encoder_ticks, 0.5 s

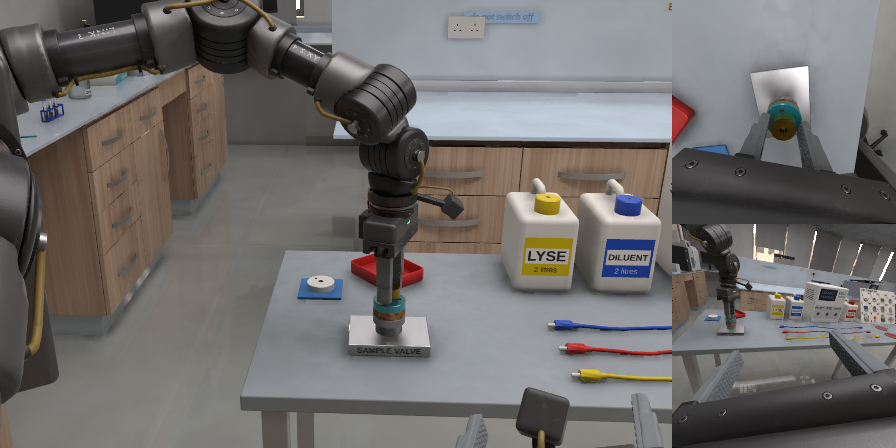R joints -23 50 41 118 -46 23 -143, 443 -429 215, 75 66 -7, 64 -69 35, 110. L joints 104 -6 -128 64 -58 29 -68, 610 37 90, 0 0 -100, -79 -61 0, 36. Torso joints 755. Camera 89 -722 537, 46 81 -35, 87 -49 0
1783,2611,2510,3390,1527,2315,426,110,3226,1976,587,2778,1386,2377,1272,36,755

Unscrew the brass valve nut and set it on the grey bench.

1783,2611,2511,3390,1527,2315,426,110,3216,1981,610,2767,1360,2365,1355,0,754
